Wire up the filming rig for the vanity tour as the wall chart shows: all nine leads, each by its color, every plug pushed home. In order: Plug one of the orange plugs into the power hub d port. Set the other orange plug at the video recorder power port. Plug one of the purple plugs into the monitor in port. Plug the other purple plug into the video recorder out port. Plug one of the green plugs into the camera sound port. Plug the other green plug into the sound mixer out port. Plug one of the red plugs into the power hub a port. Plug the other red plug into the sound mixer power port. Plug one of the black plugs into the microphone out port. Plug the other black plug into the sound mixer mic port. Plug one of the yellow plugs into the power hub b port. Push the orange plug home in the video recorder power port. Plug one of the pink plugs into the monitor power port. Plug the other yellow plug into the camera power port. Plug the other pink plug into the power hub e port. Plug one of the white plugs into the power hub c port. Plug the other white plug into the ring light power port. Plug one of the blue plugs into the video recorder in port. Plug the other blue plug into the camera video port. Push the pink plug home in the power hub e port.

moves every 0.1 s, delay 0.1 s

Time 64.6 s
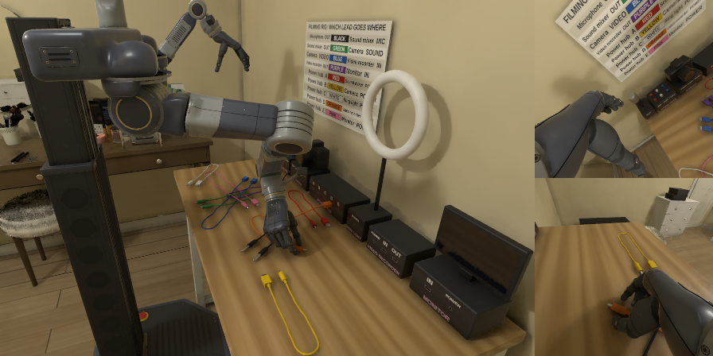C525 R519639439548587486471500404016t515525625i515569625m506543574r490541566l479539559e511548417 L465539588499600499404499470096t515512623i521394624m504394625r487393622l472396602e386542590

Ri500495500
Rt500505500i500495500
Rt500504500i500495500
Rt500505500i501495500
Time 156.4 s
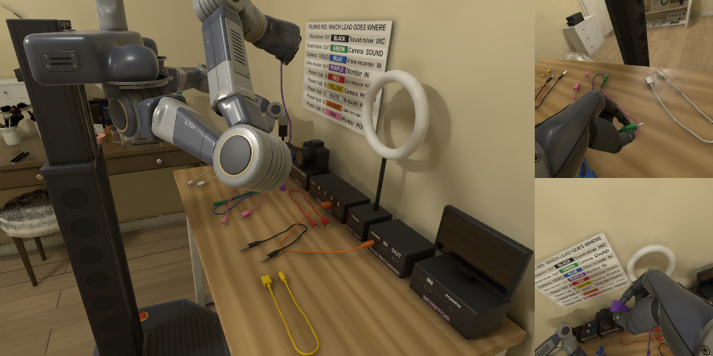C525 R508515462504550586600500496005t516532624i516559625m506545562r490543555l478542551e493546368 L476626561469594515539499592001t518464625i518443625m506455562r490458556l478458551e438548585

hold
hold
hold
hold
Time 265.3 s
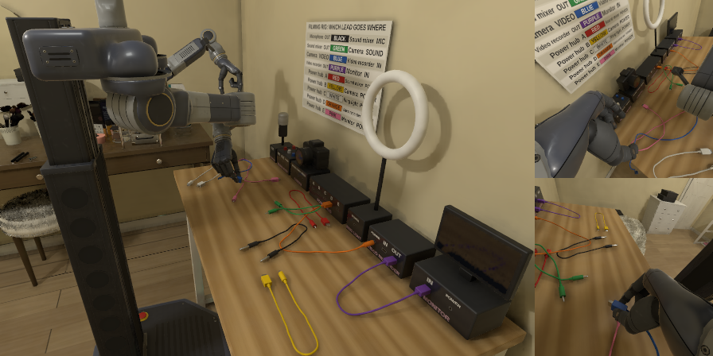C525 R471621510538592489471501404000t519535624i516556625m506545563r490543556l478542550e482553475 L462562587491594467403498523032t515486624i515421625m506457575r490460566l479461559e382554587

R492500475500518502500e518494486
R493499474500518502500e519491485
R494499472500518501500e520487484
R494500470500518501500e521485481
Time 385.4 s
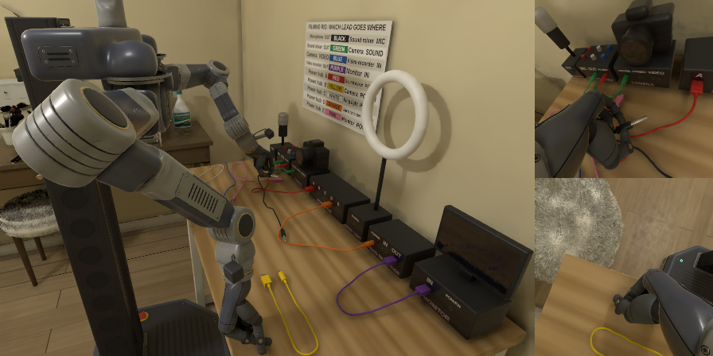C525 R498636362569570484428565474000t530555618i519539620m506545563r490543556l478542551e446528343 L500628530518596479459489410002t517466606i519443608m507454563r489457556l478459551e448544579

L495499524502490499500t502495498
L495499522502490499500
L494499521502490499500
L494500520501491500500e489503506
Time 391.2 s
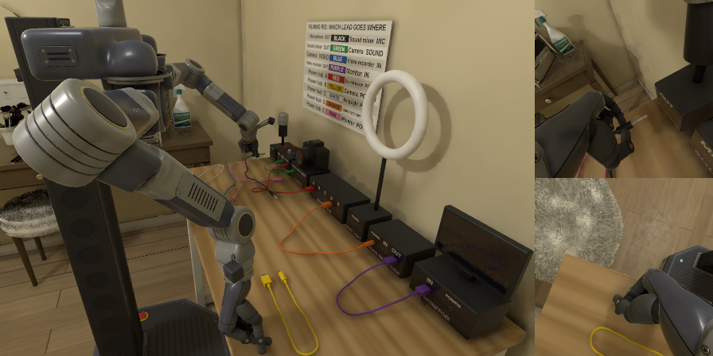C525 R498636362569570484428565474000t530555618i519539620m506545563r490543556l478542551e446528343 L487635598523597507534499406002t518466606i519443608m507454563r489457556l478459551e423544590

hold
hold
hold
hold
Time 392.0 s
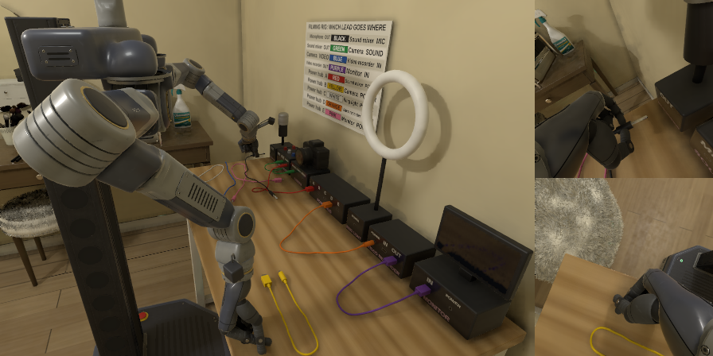C525 R498636362569570484428565474000t530555618i519540621m506545563r490543556l478542551e446528343 L487635598523597507534499406002t518466606i519443608m507454563r489457556l478459551e423544590

hold
hold
L505499502
L511499503499500500500
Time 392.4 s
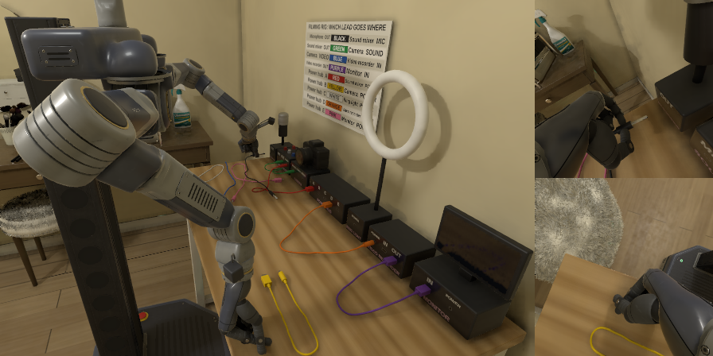C525 R498636362569570484428565474000t530555618i519540621m506545563r490543556l478542551e446528343 L488635598523597507534499406002t518465606i519443608m507454563r489457556l478459551e424544590

L512500503
L511500504500500500500
L509500504
L507500503
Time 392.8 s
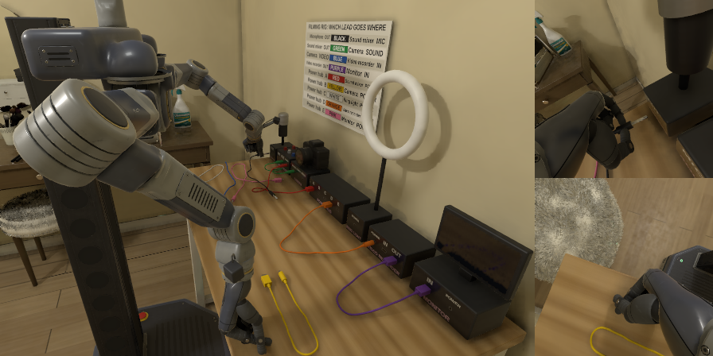C525 R498636362569570484428565474000t530555618i519539621m506545563r490543556l478542551e446528343 L494636600523597506535498406002t518465606i519443608m507454563r489457556l478459551e428545589

L505500502
hold
L500500500
hold
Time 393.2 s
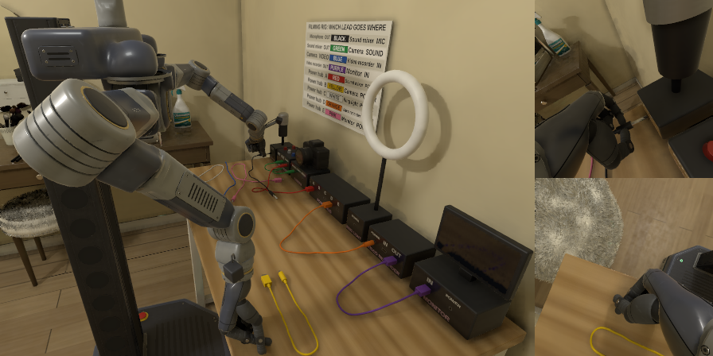C525 R498636362569570484428565474000t530555618i519539621m506545563r490543556l478542551e446528343 L495636601523597506535498406002t518465606i519443608m507454563r489457556l478459551e429545589

hold
L500499500500498500500
L500498500500496500500
L499498500500497500500
L499499500
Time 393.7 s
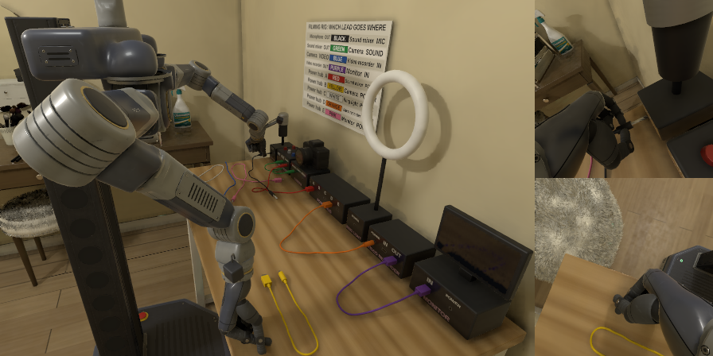C525 R498636362569570484428565474000t530555618i519539621m506545563r490543556l478542551e446528343 L495635601522597507538498408002t518465606i519443608m507454563r489457556l478459551e430546588

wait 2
L500500500
L501500501
L502499501
L502499500
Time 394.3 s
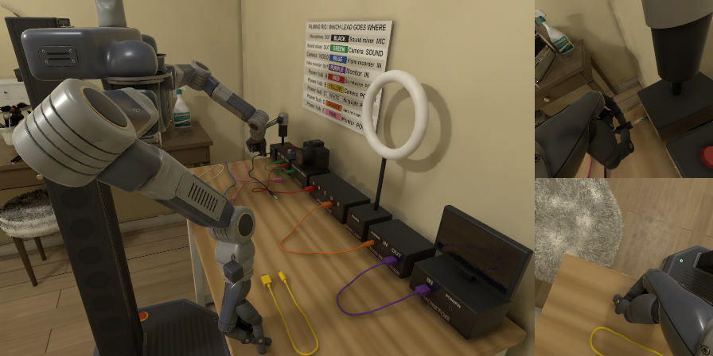C525 R498636362569570484428565474000t530555618i519539621m506545563r490543556l478542551e446528343 L496636601522597507538498408002t518465606i519443608m507454563r489457556l478459551e430546588

L502499501
L502500501
L501500501
hold
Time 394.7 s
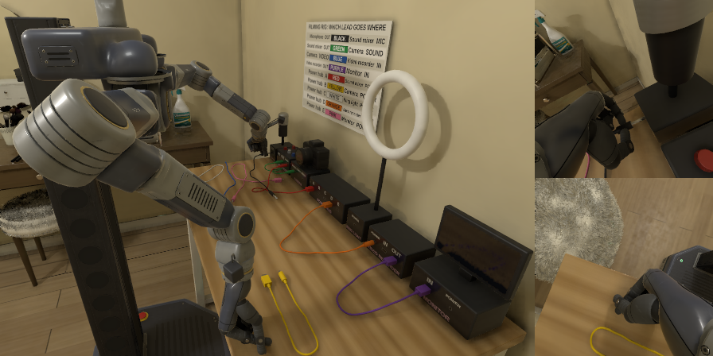C525 R498636362569570484428565474000t530555618i519539621m506545563r490543556l478542551e446528343 L497635601522597507538498408002t518465606i519443608m507454563r489457556l478459551e431546588

hold
L501500501
L504500502
L505499502
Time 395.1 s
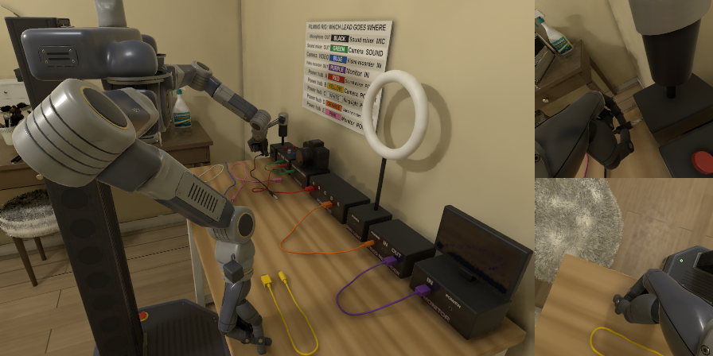C525 R498636362569570484428565474000t530555618i519539621m506545563r490543556l478542551e446528343 L498636602522597507538498408002t518465606i519443608m507454563r489457556l478459551e432546588

L505499502
L507499503t502495499i501506497
L508500504t502494498i500507496
L508500504t503493497i501508495
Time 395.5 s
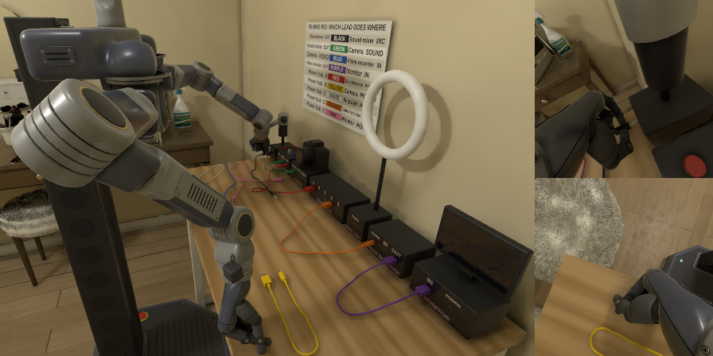C525 R498636362569570484428565474000t530555618i519539621m506545563r490543556l478542551e446528343 L500635602522597507538498408002t517465606i519443608m507454563r489457556l478459551e433546587

L507500503t503491497i501509495
L508500504t504490496
L506501504i502510494
L506501503
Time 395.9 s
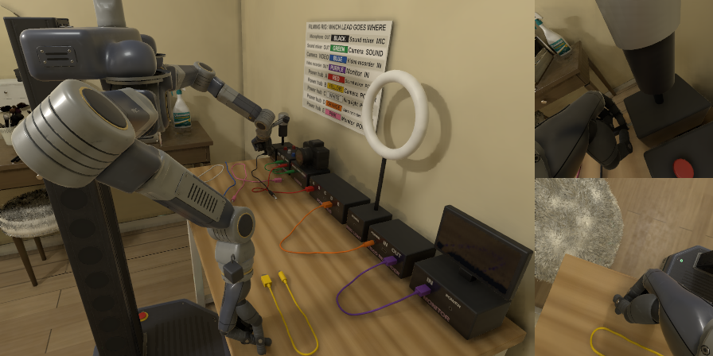C525 R498636362569570484428565474000t530555618i519539621m506545563r490543556l478542551e446528343 L502635603522597507538498408001t516465605i519443607m507454563r489457556l478459551e435547586

L507501504
L507501504
L507501504
hold
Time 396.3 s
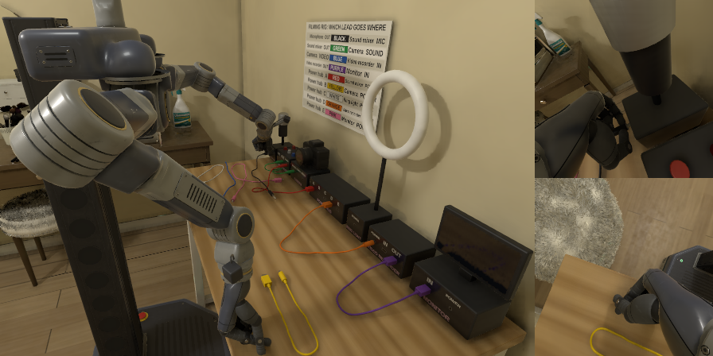C525 R498636362569570484428565474000t530555618i519539621m506545563r490543556l478542551e446528343 L503635603522597507538498408001t516465605i519443607m507454563r489457556l478459551e436547586

hold
hold
L503501503e499504500
L501501502
L499501501
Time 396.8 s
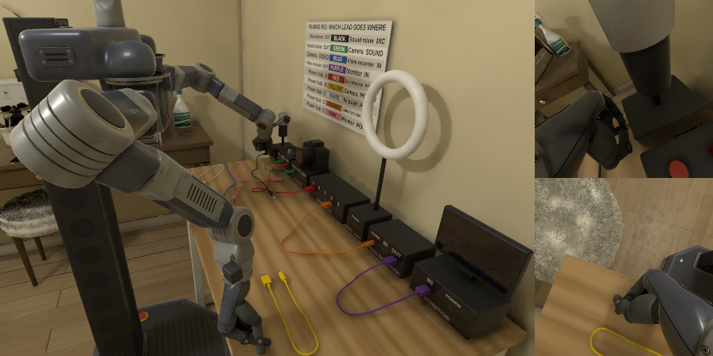C525 R498636362569570484428565474000t530555618i519539621m506545563r490543556l478542551e446528343 L503635603522597507538498408001t516465605i519443607m507454563r489457556l478459551e435548586

L498501500
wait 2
Lt503493497i501508496
Lt501497499i500503499
Lt500501500i500499500
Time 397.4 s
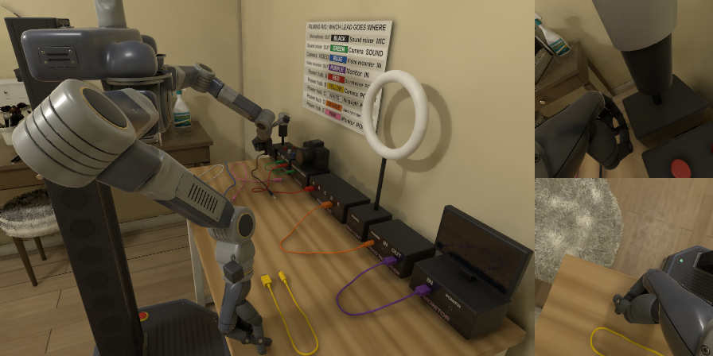C525 R498636362569570484428565474000t530555618i519539621m506545563r490543556l478542551e446528343 L502635603522597507538498407002t517466605i518443608m507454563r489457556l478459551e434548587

Lt500503500i500498500
Lt500504501i500497500
Lt500504500i500496500
Lt500503500
Lt500501500i499497500m500501502r500501502l500501501
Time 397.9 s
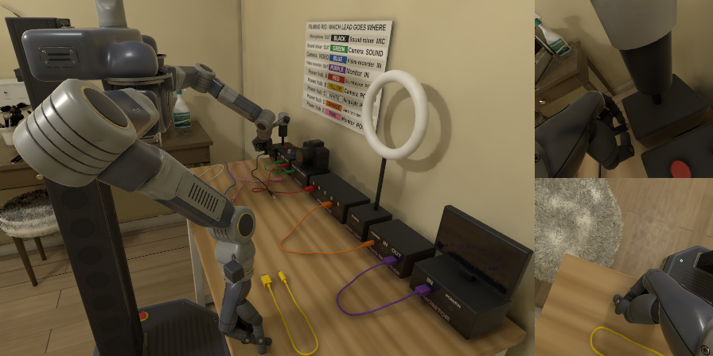C525 R498636362569570484428564474000t530555618i519539621m506545563r490543556l478542551e446528343 L502636603522597507538498408009t517470606i518439607m507454563r489457556l478459551e434548587

Lt500499500m500502506r500502504l500501503
Lm500502507r501503505l501502506
Lt501499500i500499500m500501507r500501506
Lt501500501m499500505
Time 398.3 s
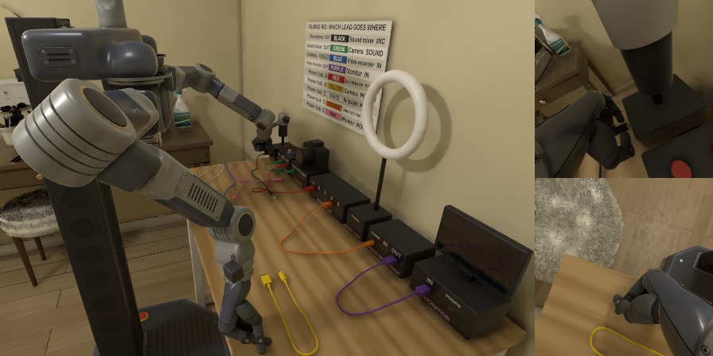C525 R498636362569570484428565474000t530555618i519539621m506545563r490543556l478542551e446528343 L502636603522597507538498408008t517469606i518437608m507457570r490460561l479461556e434548587

Lr500500503l500500502
Lm500500502r500500502l500500502
Lr500500502
L498500499r500500502l500500502
L492499497
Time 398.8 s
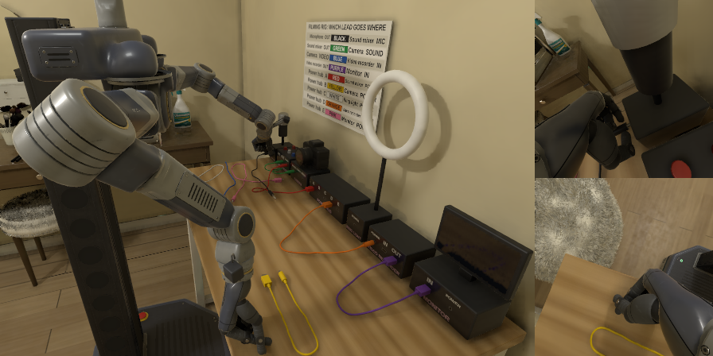C525 R498636362569570484428565474000t530555618i519539621m506545563r490543556l478542551e446528343 L502636603522597507538498408008t518470607i518436608m506457574r490459565l479461558e434548587

L487499495
L485499495
L486499495
L491499497
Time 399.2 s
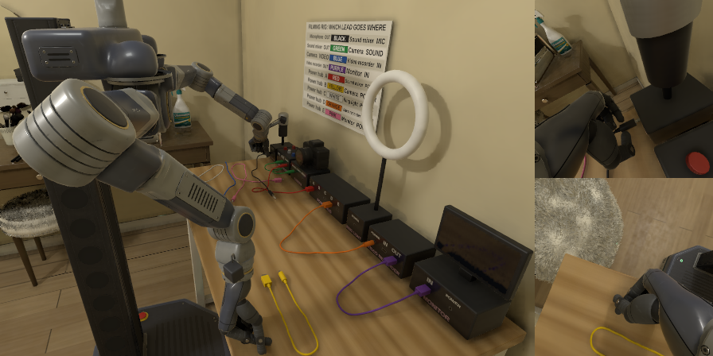C525 R498636362569570484428565474000t530555618i519539621m506545563r490543556l478542551e446528343 L497635601522597507538498408008t518470607i518436608m507457574r490460566l478461560e430546588

hold
L499500500
hold
Lt499496500i500504500
Lt500495500
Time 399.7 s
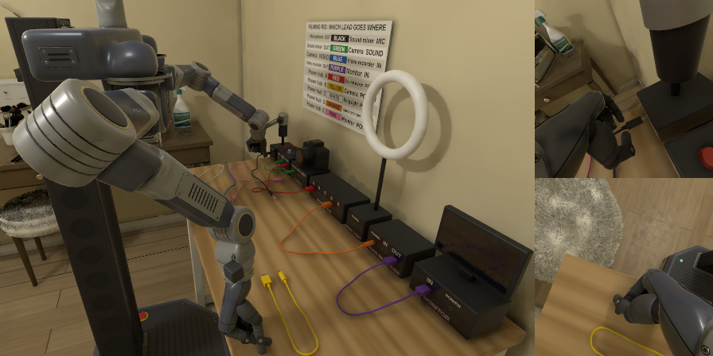C525 R498636362569570484428565474000t530555618i519539621m506545563r490543556l478542551e446528343 L496635601522597507538498408007t518469607i518437608m507457574r490460566l478461560e430546588

Li501505500
Li500505500
Lt500499500i501505500
Lt500499500i501505500
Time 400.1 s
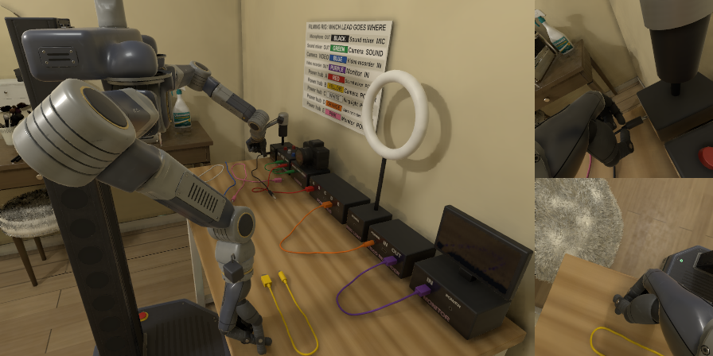C525 R498636362569570484428565474000t530555618i519539621m506545563r490543556l478542551e446528343 L496635601522597507538498408000t518465607i518443608m507457574r490460566l478461560e430546588

Li501505500
Lt500502500i500501500
Lt500497498i500503498m500500499r500500499l501500499
Lt501492495i501506495m500500497r500500497l501500497
Lt501490494i502509494
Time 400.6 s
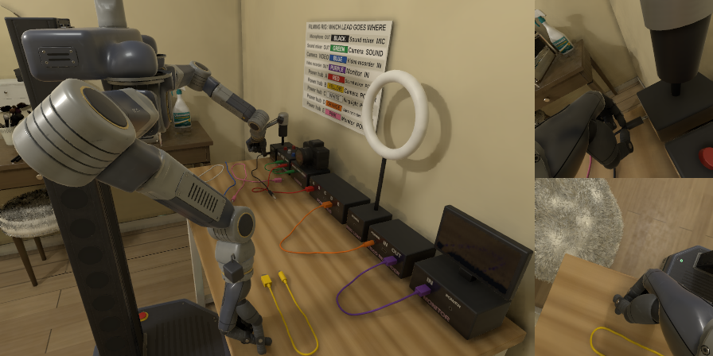C525 R498636362569570484428565474000t530555618i519539621m506545563r490543556l478542551e446528343 L496635601522597507538498408000t518464606i519447607m507457573r490459565l479461558e430546588

Lt501490495i502510495m500500497r500500497l501500497
Li501509495m500500497r500500497l501500498
Lm500500497l500500498
Lt501490495i501509495m500500497r500500497l500500498
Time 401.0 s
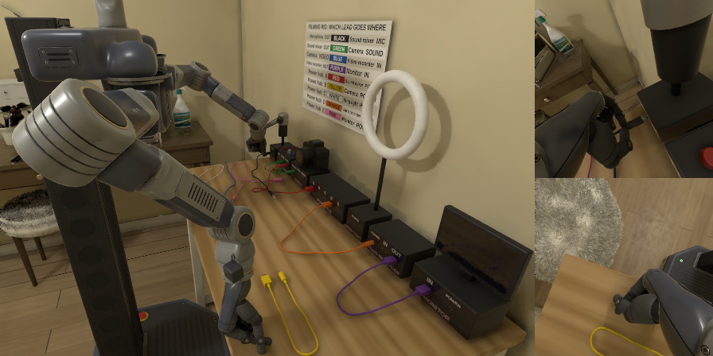C525 R498636362569570484428565474000t530555618i519539621m506545563r490543556l478542551e446528343 L496635601522597507538498408000t518463605i522447607m507457569r490460561l479461555e430546588

Lm500500497l500500498
Li500510494m500500497r500499497l500499498
hold
Lt501489495m500499498r500499498l500499498
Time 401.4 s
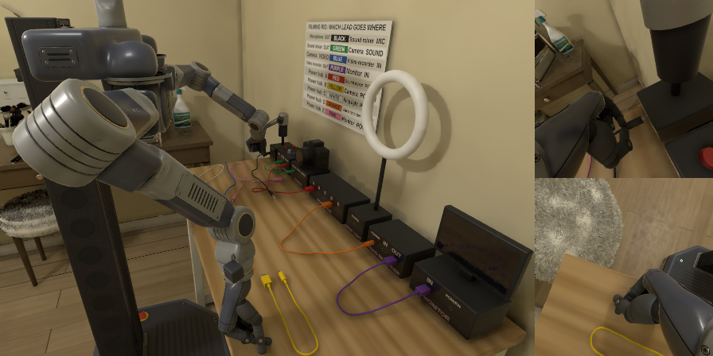C525 R498636362569570484428565474000t530555618i519539621m506545563r490543556l478542551e446528343 L496635601522597507538498408000t518463606i519448607m507456565r490459558l479460552e430546588

hold
L501499501
L502499501m500499498r500499499l500499499
L504500501
L505500502
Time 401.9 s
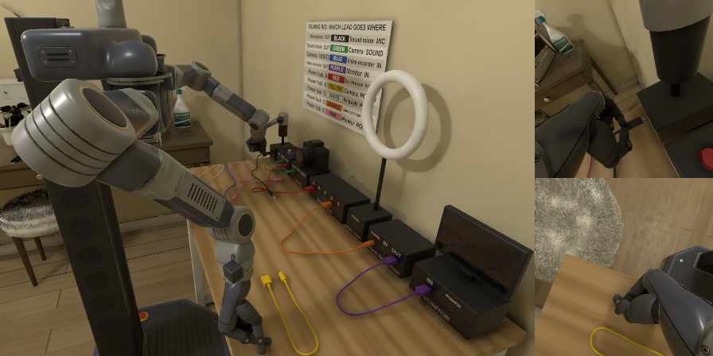C525 R498636362569570484428565474000t530555618i519539620m506545563r490543556l478542551e446528343 L496635601522597507538498408000t517463606i519448607m507455563r490458556l478459551e430546588

L506499502
L507499502
L508500503
L508500504
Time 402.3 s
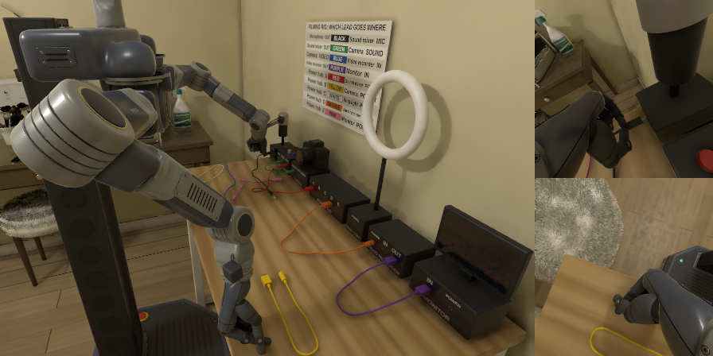C525 R498636362569570484428565474000t530555618i519539620m506545563r490543556l478542551e446528343 L497635601522597507539498408000t517462606i519448607m507455562r490458556l478458551e431547588

L507500503
L508500503
L508500503
hold
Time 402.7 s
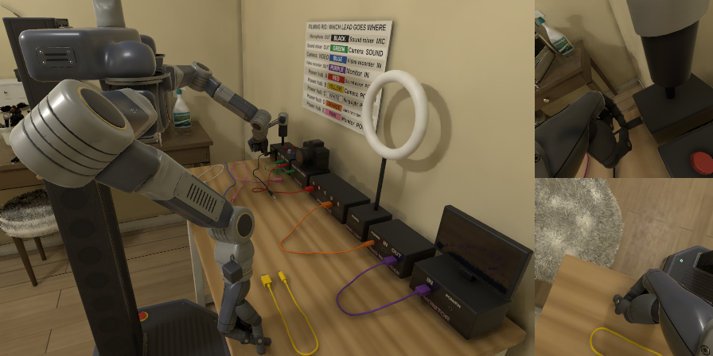C525 R498636362569570484428565474000t530555618i519539620m506545563r490543556l478542551e446528343 L498635602522597507538498408000t517462606i519448607m507455562r490458556l478458551e432547587

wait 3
L506500502
hold
L507499502
L508499503
hold
hold
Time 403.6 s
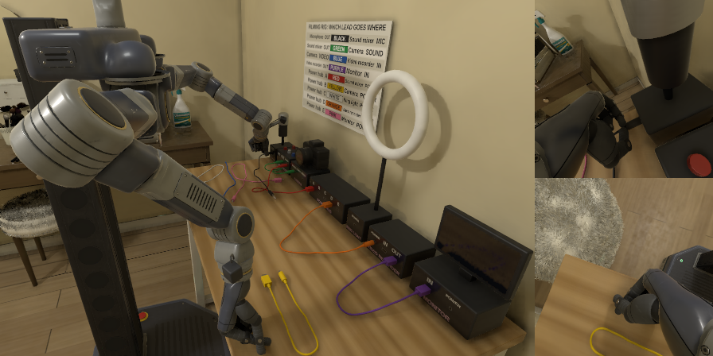C525 R498636362569570484428565474000t530555618i519539620m506545563r490543556l478542551e446528343 L499635602522597507539498408000t517462606i519447607m507455562r490458556l478458551e432547587

hold
L505499502
L502499500
L499500499
L497500499
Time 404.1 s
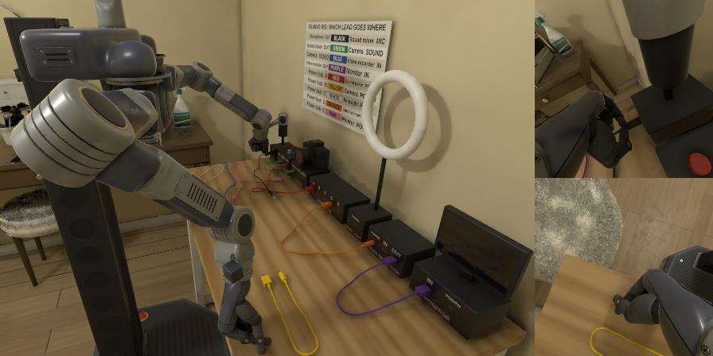C525 R498636362569570484428565474000t530555618i519539620m506545563r490543556l478542551e446528343 L499635602522597507538498408000t517462606i519447608m507455562r490458556l478458551e432547588

L497500499500500500500
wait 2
L499500499t502491495i502509495m500500501r499499500l500500501
L500500500t501497498i500501498m500501505r500501502l501501503
Lt500505500i499492500m500503507r500502507l501502507
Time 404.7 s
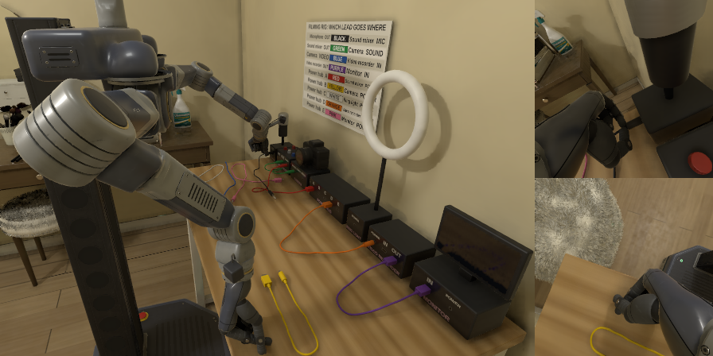C525 R498636362569570484428565474000t530555618i519539620m506545563r490543556l478542551e446528343 L498635602522597507538498408000t518463606i519447608m507455564r490458557l478459552e432546588

L499500500t500508501i499489500m500501510r500502508l500502504
Lt500509502i499489500
Lt500505501i499494501l500500502
Lt500501500m499500502r500500502
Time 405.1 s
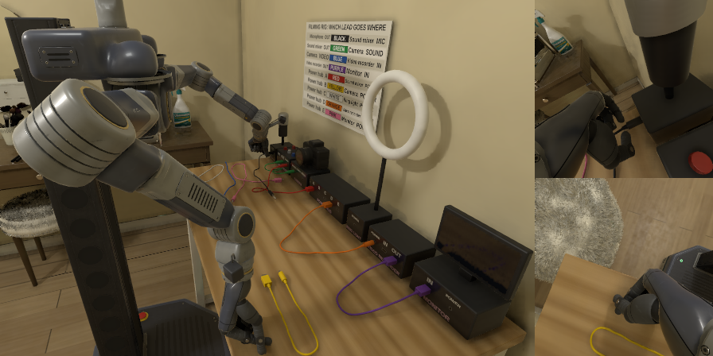C525 R498636362569570484428565474000t530555618i519539620m506545563r490543556l478542551e446528343 L498636602522597507538498408010t518471607i518435607m507456573r490460565l478461556e431547588

Li500501500
L499498500i500501500l500500502
L497490499
L495483498
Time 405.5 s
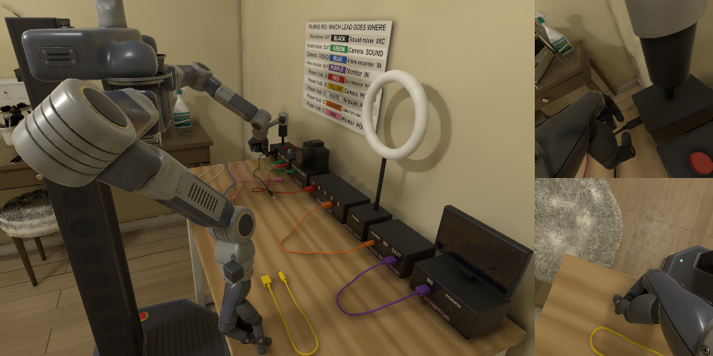C525 R498636362569570484428565474000t530555618i519539620m506545563r490543556l478542551e446528343 L498634601522597507538498408009t518471607i518436608m506457574r490460566l478461559e431545588

L494483498
L495487497500502500500
L496490495500505500500
L497493492499508499500
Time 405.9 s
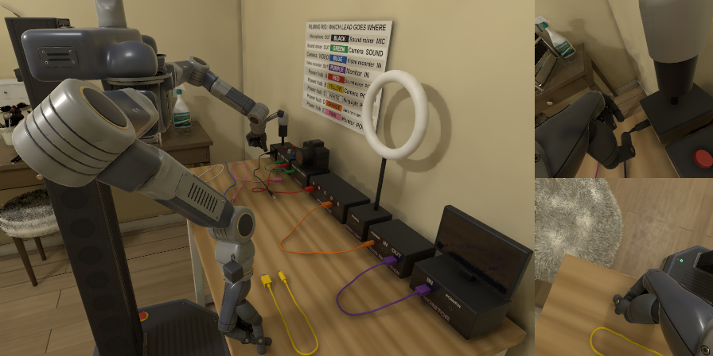C525 R498636362569570484428565474000t530555618i519539620m506545563r490543556l478542551e446528343 L496628600523597507535498406009t518471607i518436608m506457574r490460566l478461560e428541589

L498495487499510499500
L498495482500511499500
L501494474500513499500e496497501
L503495468499514499500
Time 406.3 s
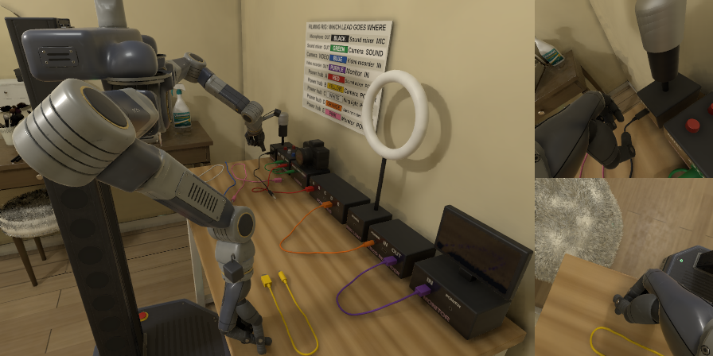C525 R498636362569570484428565474000t530555618i519539620m506545563r490543556l478542551e446528343 L496625591525597502518497402009t518471607i518436608m506457574r490460566l478461560e425538590

L504496463499515499500
L505496460499516499500
L505496460499517500500
L505497461499518500500
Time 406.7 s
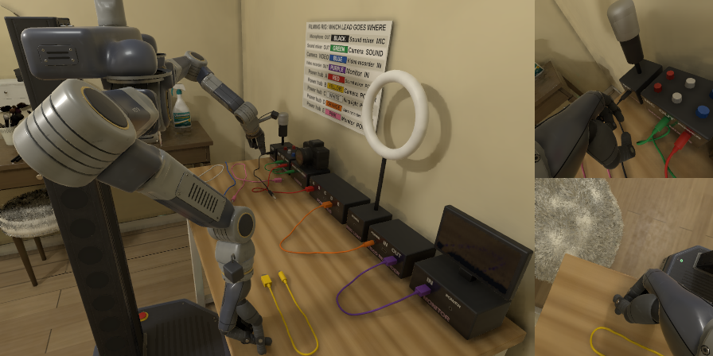C525 R498636362569570484428565474000t530555618i519539620m506545563r490543556l478542551e446528343 L498624574525597494494496400009t518471607i518436608m506457574r490460566l478461560e428537590

L503499465499519499500
L502501468499519500500
L502503470499519501500
L502504471500519501500
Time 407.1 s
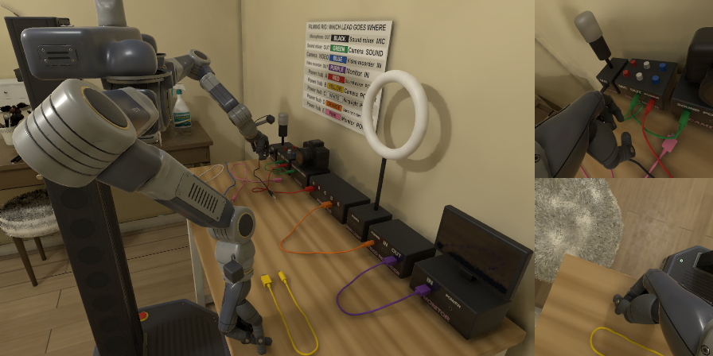C525 R498636362569570484428565474000t530555618i519539620m506545563r490543556l478542551e446528343 L499624558522597486465495406009t518471607i518436608m506457574r490460566l478461560e431536589

L502504471500519500500
L501505471499518500500
L501505474499517500500
L501505475500516500500
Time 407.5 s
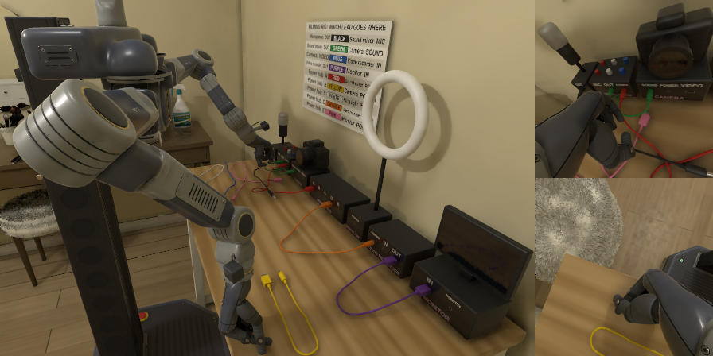C525 R498636362569570484428565474000t530555618i519539620m506545563r490543556l478542551e446528343 L500626546516597481441494420009t518471607i518436608m506457574r490460566l478461560e434536587

L501505475500515500500
L502506475499514500500
L503507478499513501500
L503507480500512500500
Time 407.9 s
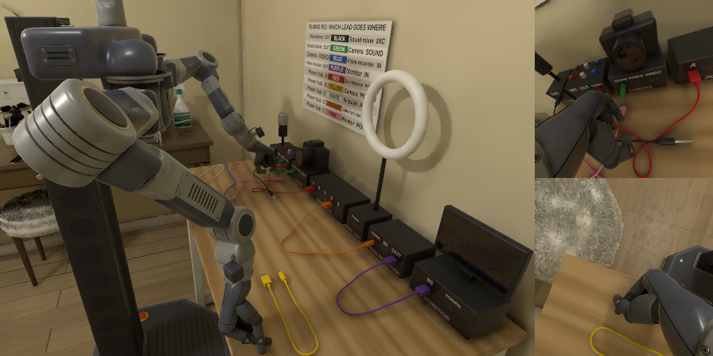C525 R498636362569570484428565474000t530555618i519539620m506545563r490543556l478542551e446528343 L501629534511597477424493435009t518471607i518436608m506457574r490460566l478461560e439537585

L502507481500511499500
L502508481500510499500
L503508483500508499500
L503507484500507499500
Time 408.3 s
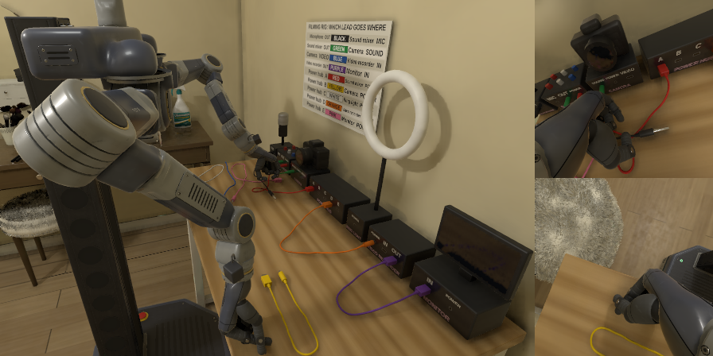C525 R498636362569570484428565474000t530555618i519539620m506545563r490543556l478542551e446528343 L502633526508597476415494447009t518471607i518436608m506457574r490460566l478461560e443540583

L502507485501507500500
L502506486501506500500
L501503492500503499500
hold
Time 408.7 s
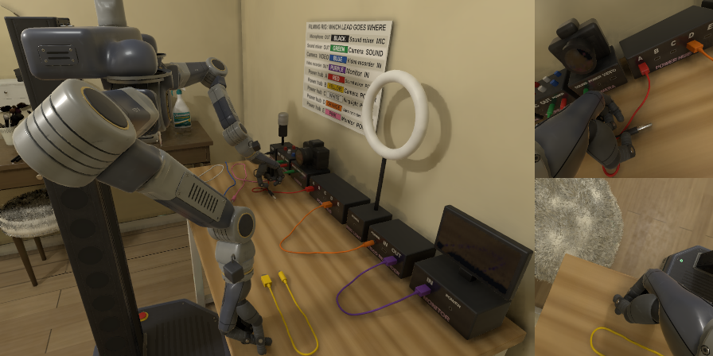C525 R498636362569570484428565474000t530555618i519539620m506545563r490543556l478542551e446528343 L503636520507597477411495454009t518471607i518436608m506457574r490460566l478461560e447543580

hold
L499503498t500499500
L499507495t500497499i500503499m500500499r500500499
L500510494t500498500i500502500m500499500r500499500
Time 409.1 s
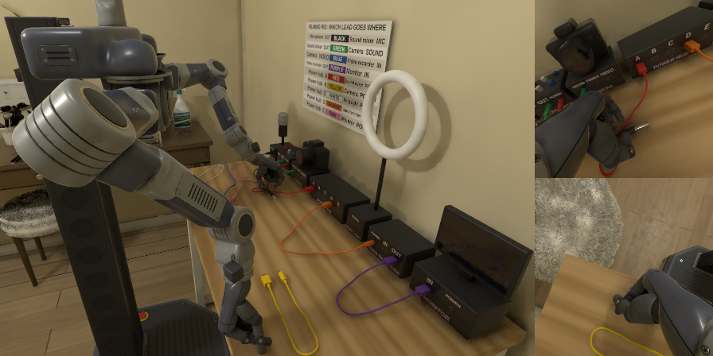C525 R498636362569570484428565474000t530555618i519539620m506545563r490543556l478542551e446528343 L503637519507597476411495454008t518470607i518436608m506457574r490460566l478461560e448545580

L501512495t500497499i500504499m500499499r500500499l501500499
L501512497t500501500i500501500m500500501r500500501l501500500
L500510499t500501500m500500501
L498506501i500499500
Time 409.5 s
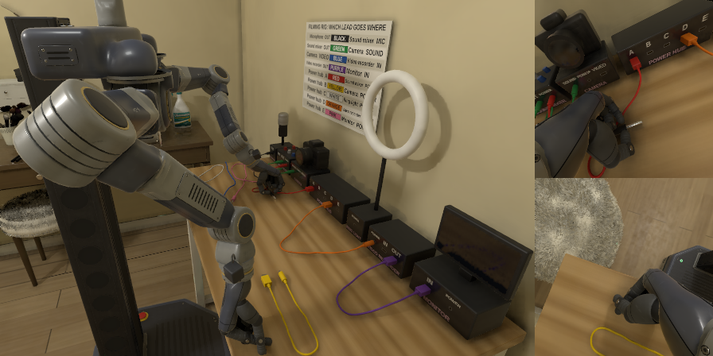C525 R498636362569570484428565474000t530555618i519539620m506545563r490543556l478542551e446528343 L504642517507597476411495454006t518469606i518438608m506457574r490460566l479461559e449550578

L497504503
L497502506
L496501507
L496500507
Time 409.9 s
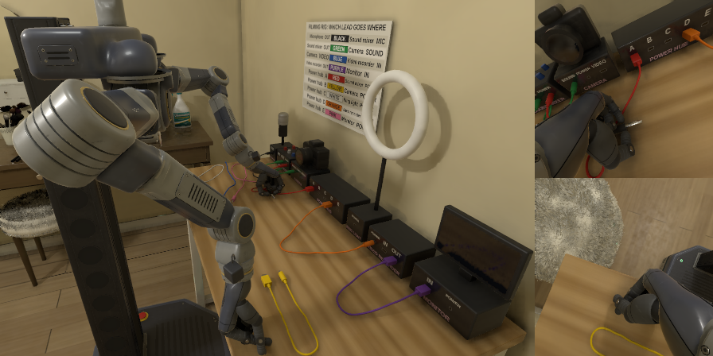C525 R498636362569570484428565474000t530555618i519539620m506545563r490543556l478542551e446528343 L503643519507597476411496454007t518469606i518437608m506457574r490460566l479461560e447550579

L497500506
hold
hold
hold
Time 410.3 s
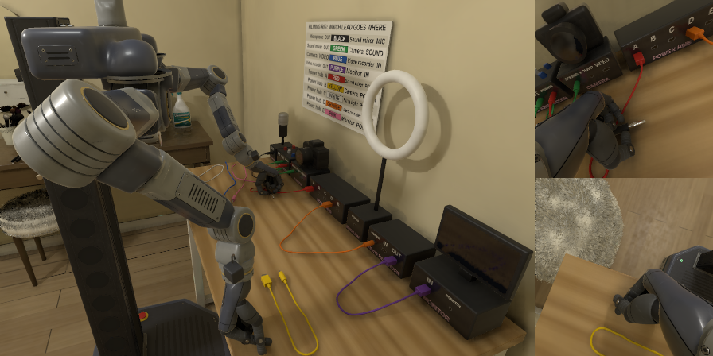C525 R498636362569570484428565474000t530555618i519539620m506545563r490543556l478542551e446528343 L503643520507597476411496454007t518469606i518437608m506457574r490460566l479461560e447549580

L498501504499500502500
L498501505499500503500i499501500
L498501504i499501501
L498501503
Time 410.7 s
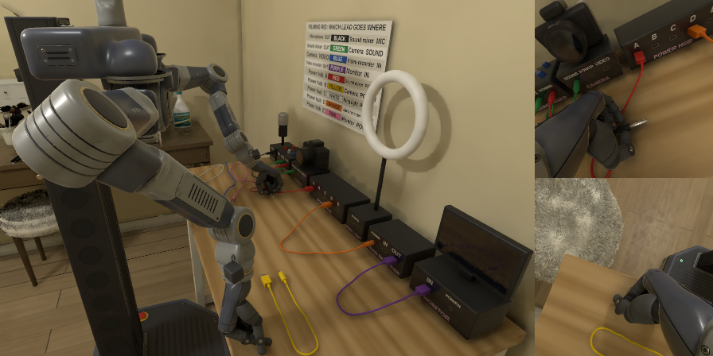C525 R498636362569570484428565474000t530555618i519539620m506545563r490543556l478542551e446528343 L503643521505597476411493455007t518469606i518437608m506457574r490460566l479461560e447548580

hold
hold
Li499500500
Lt500495500i500505500
